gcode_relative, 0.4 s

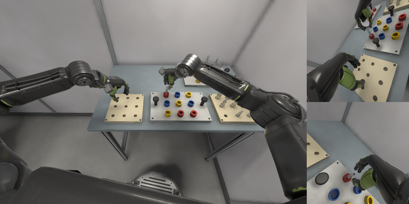R 586 19 116, 1 6 -100, 90 43 3, 24, tips 16 27 124, 25 67 126, 7 65 125, -10 40 59, -22 41 54. L 448 245 127, 1 -1 -100, -90 43 -1, 46, tips 15 -16 124, 23 -78 126, 7 -77 125, -10 -41 66, -21 -39 59. Base. Camera 99 16 551, 62 11 -77, 18 -98 0

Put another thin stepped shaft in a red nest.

T1 G91 G1 X-12.3 Y-61.7 Z20.4 A-0.2 B0.4 C1.3 S23.8
T1 M100 (index) -0.5 -1.0 0.0
T1 M100 (ring) 0.1 -0.2 1.5
T1 M100 (little) 0.6 -1.3 4.9
T2 G91 G1 X0.0 Y0.0 Z0.0 A0.0 B0.0 C0.0 S46.2
